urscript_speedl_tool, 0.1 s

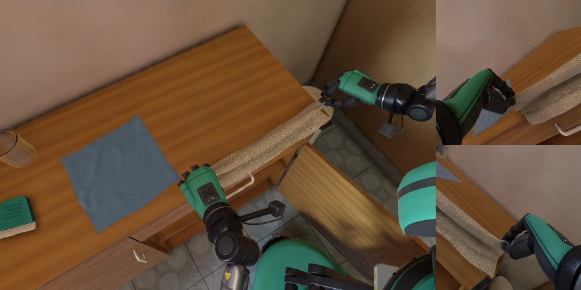R 286 619 436, -35 90 27, -68 -44 58, 0, tips 16 34 124, 21 49 125, 7 48 125, -13 46 121, -28 49 110. L -43 620 212, -22 88 41, 41 47 -78, 0, tips 16 -34 124, 22 -49 125, 7 -49 127, -12 -47 122, -27 -49 110. Camera 1518, -1 90 44, 100 1 0

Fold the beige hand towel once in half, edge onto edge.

speedl(in_tool([-0.017, 0.037, 0.055, 0.03, -0.09, 0.16]), a=5) # right
rq_move(254) # right
set_thumb([0.000, 0.000, 0.000]) # right
set_index([0.000, 0.000, 0.000]) # right
set_middle([0.000, 0.000, 0.000]) # right
set_ring([0.000, 0.000, 0.000]) # right
set_little([0.000, 0.000, 0.000]) # right
speedl(in_tool([-0.006, -0.047, 0.063, 0.04, 0.00, -0.01]), a=5) # left
rq_move(255) # left
set_thumb([0.000, 0.000, 0.000]) # left
set_index([0.000, 0.000, 0.000]) # left
set_middle([0.000, 0.000, 0.000]) # left
set_ring([0.000, 0.000, 0.000]) # left
set_little([0.000, 0.000, 0.000]) # left
